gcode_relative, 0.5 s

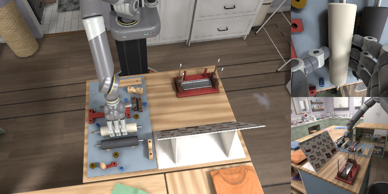R 666 -118 53, 26 -1 -97, 97 -1 26, 40, tips 0 -32 175, 30 31 178, 0 31 178, -30 31 178. Base. Camera 1158 -5 1055, -54 4 -84, 13 99 -4

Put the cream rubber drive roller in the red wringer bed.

G91 G1 X-35.7 Y73.0 Z63.6 A0.1 B0.0 C0.5 S24.9
